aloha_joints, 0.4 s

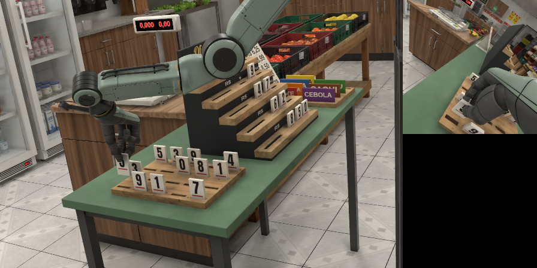R joints -19 38 53 -35 -106 118, 673 74 896, 7 -3 -100, -22 -98 2, 3, tips 19 44 148, 31 67 150, 8 66 150, -13 51 68. Torso joints 739. Base. Camera 19 1319 1391, 30 -90 -32, -95 -27 -13
[-0.338, 0.657, 0.926, -0.614, -1.858, 2.055, 0.03, 0.019, 0.044, 0.148, 0.031, 0.067, 0.150, 0.008, 0.066, 0.150, -0.013, 0.051, 0.068, 0.739, 0.000, 0.000, 0.000]

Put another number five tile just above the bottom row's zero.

[-0.283, 0.497, 1.330, -0.687, -1.943, 1.752, 0.00, 0.021, 0.057, 0.144, 0.030, 0.061, 0.148, 0.007, 0.060, 0.147, -0.013, 0.051, 0.068, 0.739, 0.000, 0.000, 0.000]
